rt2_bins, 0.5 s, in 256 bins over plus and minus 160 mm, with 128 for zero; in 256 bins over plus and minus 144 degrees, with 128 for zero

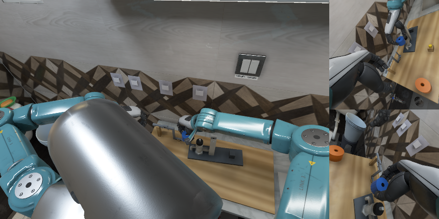R 474 20 154, 1 0 -100, 64 77 1, 36, tips 15 20 124, 24 71 125, 6 71 125. L 408 220 223, 0 0 -100, -83 56 0, 46, tips 15 -16 125, 24 -78 126, 7 -77 125. Base. Camera 7 -111 848, 62 29 -73, 33 -94 -9

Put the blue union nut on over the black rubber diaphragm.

0 135 89 119 128 128 120 198 128 128 128 128 128 128 128 128 128 128 128 128 128 128 128 133 128 128 128 128 128 128 128 128 128 128 128 128
